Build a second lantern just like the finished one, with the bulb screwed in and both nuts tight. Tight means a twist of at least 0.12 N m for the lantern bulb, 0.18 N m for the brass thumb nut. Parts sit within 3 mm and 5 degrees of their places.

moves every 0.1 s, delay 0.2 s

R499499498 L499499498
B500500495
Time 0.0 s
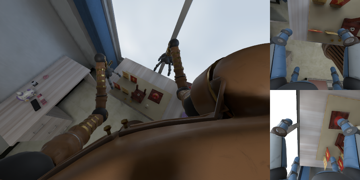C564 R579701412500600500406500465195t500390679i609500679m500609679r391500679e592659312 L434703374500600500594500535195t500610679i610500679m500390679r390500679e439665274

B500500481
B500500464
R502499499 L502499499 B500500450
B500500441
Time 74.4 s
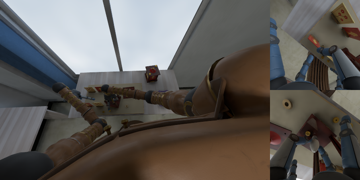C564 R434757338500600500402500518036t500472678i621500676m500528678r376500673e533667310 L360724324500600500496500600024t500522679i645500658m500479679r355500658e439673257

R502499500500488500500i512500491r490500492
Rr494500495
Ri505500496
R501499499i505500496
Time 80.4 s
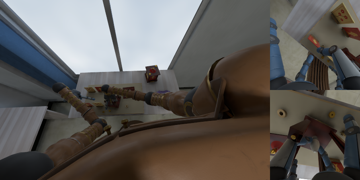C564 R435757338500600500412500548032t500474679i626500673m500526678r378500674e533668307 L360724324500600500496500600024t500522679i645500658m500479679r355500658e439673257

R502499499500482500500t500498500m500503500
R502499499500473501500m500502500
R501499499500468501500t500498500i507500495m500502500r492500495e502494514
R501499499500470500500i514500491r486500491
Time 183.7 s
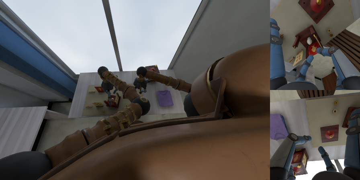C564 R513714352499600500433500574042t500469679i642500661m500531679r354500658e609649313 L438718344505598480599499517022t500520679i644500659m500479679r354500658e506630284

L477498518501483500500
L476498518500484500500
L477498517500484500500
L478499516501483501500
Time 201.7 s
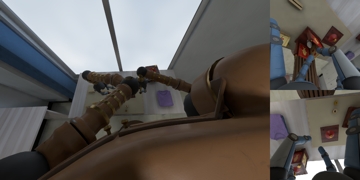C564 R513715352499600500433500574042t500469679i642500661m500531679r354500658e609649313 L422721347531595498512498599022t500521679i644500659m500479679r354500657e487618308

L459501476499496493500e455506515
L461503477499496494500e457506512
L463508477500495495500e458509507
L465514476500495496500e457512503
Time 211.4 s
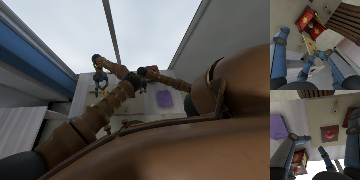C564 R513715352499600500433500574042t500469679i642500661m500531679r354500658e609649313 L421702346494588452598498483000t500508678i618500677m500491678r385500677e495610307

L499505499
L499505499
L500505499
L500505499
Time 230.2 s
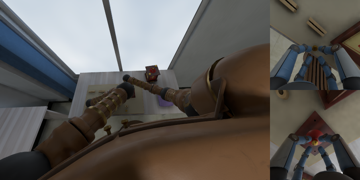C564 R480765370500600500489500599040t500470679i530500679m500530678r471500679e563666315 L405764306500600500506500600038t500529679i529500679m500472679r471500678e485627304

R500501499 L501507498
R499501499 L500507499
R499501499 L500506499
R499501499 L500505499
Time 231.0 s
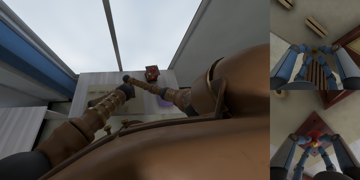C564 R480766370500600500489500599040t500470679i530500679m500530678r471500679e562666315 L406770306500600500506500600038t500529679i529500679m500472679r471500678e483630302

L499503499
R500500500 L499502499
hold
hold
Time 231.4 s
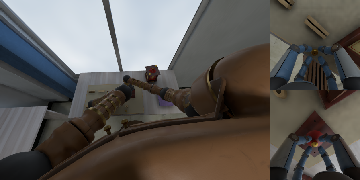C564 R480767370500600500489500599040t500470679i530500679m500530678r471500679e562666315 L405772306500600500506500600038t500529679i529500679m500472679r471500678e482632302

hold
R500499498 L500500499
L500501500
L500502499
R500500499 L500503499
L500503499e500505496
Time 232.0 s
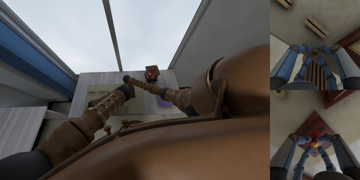C564 R480767370500600500489500599040t500470679i530500679m500530678r471500679e562666315 L405773306500600500506500600038t500529679i529500679m500472679r471500678e482632302

Re500497504 L499502499e502508492
L499502499e502509490
R501500498 L499503498e502509490
L500503499e501507494
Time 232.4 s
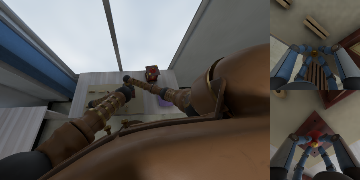C564 R480767370500600500489500599040t500470679i530500679m500530678r471500679e563665315 L405774306500600500506500600038t500529679i529500679m500472679r471500678e483635298

R500500499 L499502499
L500500499
hold
hold
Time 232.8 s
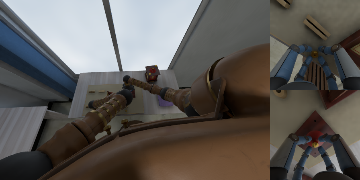C564 R480767370500600500489500599040t500470679i530500679m500530678r471500679e563665315 L405775306500600500506500600038t500529679i528500679m500472679r471500678e483637297

hold
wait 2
Rt500505500i496500500m500497500r503500500 Lt500496500i496500500m500503500r503500500
Rt500506500i495500500m500496500r504500500 Lt500495500i495500500m500504500r504500500
Rt500506500i495500500m500496500r504500500 Lt500494500i495500500m500505500
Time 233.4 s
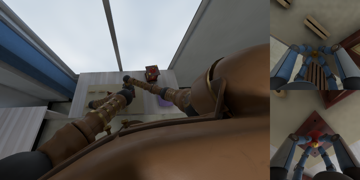C564 R480767370500600500489500599039t500471679i530500679m500529679r471500679e563665315 L405775306500600500506500600037t500528679i528500679m500472679r472500679e483637297

Rt500506500i495500500m500495500r505500500 Lt500494500i494500500m500505500r504500500
Rt500506500i495500500m500496500r504500500 Lt500495500i494500500m500505500r504500500
Rt500506500i495500500m500495500r505500500 L500500499t500494500i494500500m500505500r504500500
Rt500501499i494500500m500495500r505500500 Lt500499499i494500499m500500499r505500500
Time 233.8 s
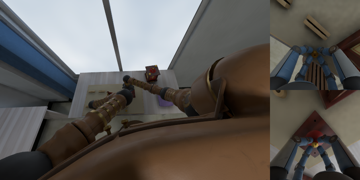C564 R480767370500600500489500599026t500479680i523500679m500524679r476500679e563665315 L405775306500600500506500600024t500521679i522500679m500477679r476500679e483636297

Ri494500500m500495500r505500500 Lt500498499i497500499m500502499r501500500
Ri499500499m500500499r505500500 Lt500493496i491500495m500509495r507500496
Rt500503499i496500498m500497499r502500499 Lt500489494i485500491m500516492r513500492
Rt500508497i489500494m500490495r509500495 Lt500486493i481500489m500520490r518500490
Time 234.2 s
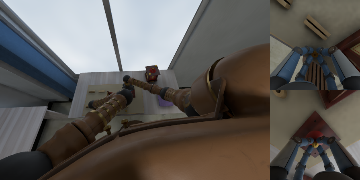C564 R480767370500600500489500599022t500479679i520500680m500521679r480500680e563665315 L405775306500600500506500600023t500520679i520500680m500477679r478500679e484636297

Rt500511495i484500492m500486493r513500492
Rt500509496i485500492 Lt500488494
Ri486500493r512500493 Lm500518491
hold
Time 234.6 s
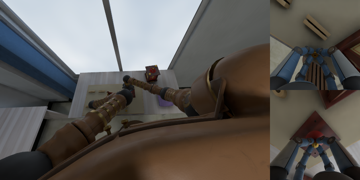C564 R480767370500600500489500599019t500482678i519500679m500520679r481500679e563665315 L405775306500600500506500600020t500518679i519500678m500479679r479500678e483637297

hold
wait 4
R499495498 L499495499i483498491m499518490
R499491498 L499491499
R500488498 L500489499
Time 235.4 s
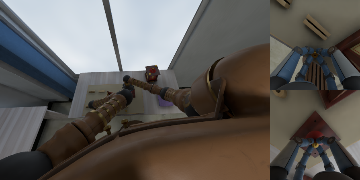C564 R480767370500600500489500599019t500482679i519500679m500520679r481500679e563665315 L405775306500600500506500600020t500518679i519500679m500478679r479500678e483636297

R500485498500501500500r511500494 L500489498
R499480498t500510494i485501491m500486492r513500493 L499489498
R500477498500500500500t500511494i483501490m501484491r514500492 L499489498
R499471498t500512493i481501489m501482490r516501491e506496505 L497488497
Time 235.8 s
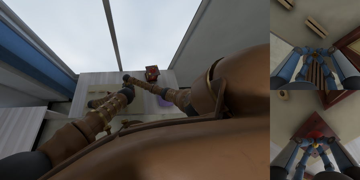C564 R480761370500600500490500599019t500482679i519500679m499520679r481500679e565666314 L405770306500600500506500600020t500518679i519500679m500478679r479500678e486634298

R499466498i482500490e506494507 L494487494
R499461499500501500500e505494508 L492487491
R498458499 L491486490
R498458499499501499500 L489486489i483498490m498519490
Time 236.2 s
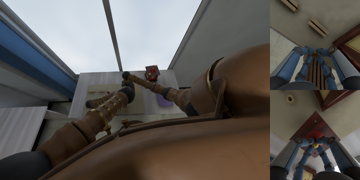C564 R479749369499600500490499599018t500482678i519500679m499520678r481500678e567665314 L403765305500600500506500600020t500518679i519500679m500478679r479500678e486632299

R498460498499501499500 L488487488
R498464497500502500500e501495510 L488486488
R498468496 L488485488
R496471495500502499500 L488485488
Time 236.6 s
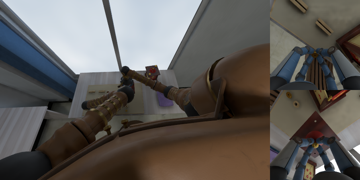C564 R479731369499600500491500600018t500482678i519500679m499520678r481500678e569664317 L399759300500600500506500600020t500518679i519500678m500478679r479500678e486632299

R492474493499502499500 L489487489
R486477489499502500500 L491489490
R481479486500503500500 L491490491
R478485484500504500500e484497508 L493491494
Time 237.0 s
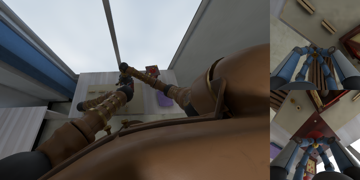C564 R475718367499600500495500600018t500482678i519500679m499520678r481500678e568662320 L393752295500600500506500600020t500518679i519500678m500478679r479500678e484631301

R476490483500504500500 L496492495
R473495481500504500500 L497492495
R469498480500505500500 L497491495
R466498477500505500500e474499504 L498491495
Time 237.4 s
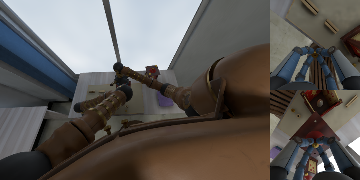C564 R467713361499600500500500600018t500482678i519500679m499520678r481500678e563662321 L392749293500600500506500600020t500518679i519500678m500478679r479500678e484631301

R464498474501505500500e473498504 L498492496t500489494i484497491
R464499472501506500500e472498502 L497493496
R465499472500506501500r515501492e473498501 L497493495
R468499476500504501500 L497493495
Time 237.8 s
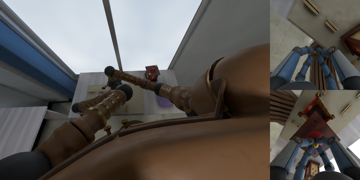C564 R449713349500600500510500600018t500482678i519500679m499520678r481500678e548662323 L390745292500600500506500600020t500518679i519499678m500478679r479500678e484630302

R472500479500503501500 L498494497
R480500484 L498494498
R488501489500501501500 L498494498
R493503493 L499494498i484498491r517499490
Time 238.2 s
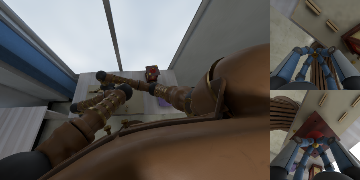C564 R438714341500600500515500599018t500482678i519500679m499520678r481500678e540661323 L390743291500600500506500600020t500518679i519499678m500478679r479500678e484630303

R496506494 L499495498
R497508495 L500496498
R498508496 L500497499
R500505498
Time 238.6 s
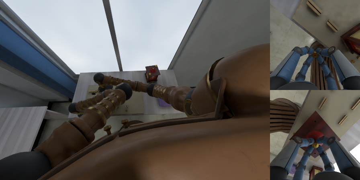C564 R435716338500600500516500599018t500482678i519500679m499520678r481500678e537661322 L389741290500600500506500600020t500518679i519499678m500478679r479500678e483629303

R501502499
L500499499
hold
hold
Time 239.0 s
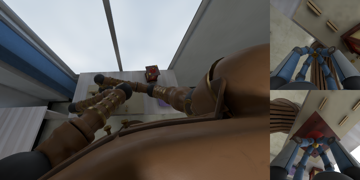C564 R434719338500600500516500599018t500482678i519500679m499520678r481500678e537662321 L389741290500600500506500600020t500518679i519499678m500478679r479500678e483629303

hold
hold
L501499499
R501499499t499512493i482501490m501481489r514501493
R502499499
hold
L501499500
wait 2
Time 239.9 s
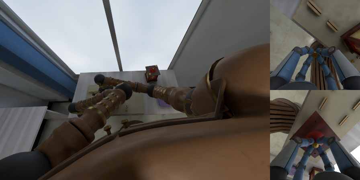C564 R435719338499600500516500599018t500482678i519501679m499520678r481500679e537662320 L389740290500600500506500600020t500518679i519499678m500478679r479500678e483629303

R500500499
R500501499501499500500
R500501500 Lr517498490
R500501500500499500500e499496505
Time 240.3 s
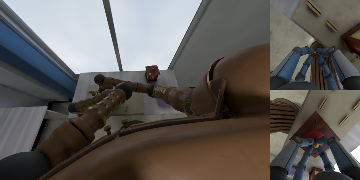C564 R435719338499600500516500599018t500482678i519501679m499520678r481500679e537662320 L389740290500600500506500600020t500518679i519499678m500478679r479500678e484629303

R500502499
R501502499
R501502499
R500501499
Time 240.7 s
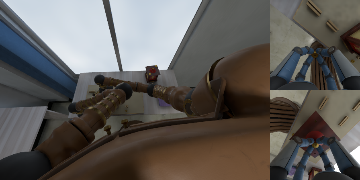C564 R435720338500600500514500599018t500482678i519501679m499520678r481500679e537661321 L389741290500600500506500600020t500518678i519499679m500478679r479499678e484629303

R500501499
R501501499
R501501499
R501502499
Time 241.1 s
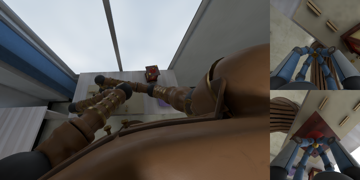C564 R435722338500600500514500599018t500482678i519501679m499520678r481500679e537662321 L389741290500600500506500600020t500518678i519499679m500478679r479499678e484629303

R501502499
R501502499 Li485498492m498520489
R500502500
R500503499
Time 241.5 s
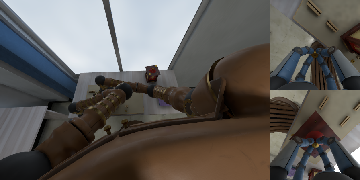C564 R435723338499600500514500599018t500482678i519501679m499520678r481500679e537662320 L389741290500600500506500600020t500518678i519499679m500478679r479499678e483629303

R501502499
R501502499
R500501499t499512493m501480488r513502493
R500501499t499512493
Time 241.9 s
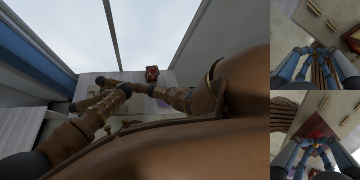C564 R435725338500600500514500599018t500482678i519501679m499520678r481500679e537662320 L389741290500600500506500600020t500518678i519499679m500478679r479499678e484629303

R500500499t499512493
R500500499t499512493
R500501499t499512493
R501501499t499512493
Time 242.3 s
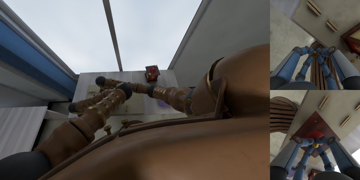C564 R435725338500600500514500599018t500482678i519501679m499520678r481501679e537662319 L389741290500600500506500600020t500518678i519499679m500478679r479499678e483629303

R501501499t499512493
Rt499512493
R501500499t499512493
R501501499t499512493
